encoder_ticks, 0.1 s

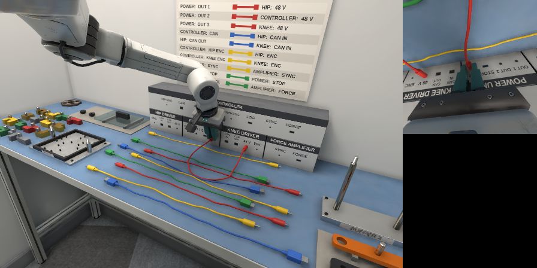R joints -57 76 107 88 -55 -52 -46, 891 84 51, 45 1 -89, -1 100 1, 12. Torso joints 531. Base. Camera 218 -198 407, 81 39 -44, 46 -89 4
1403,2908,3268,3047,1417,1451,1530,12,531,0,0,2048

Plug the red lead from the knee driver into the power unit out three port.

1404,2900,3267,3041,1421,1465,1535,0,530,0,0,2048
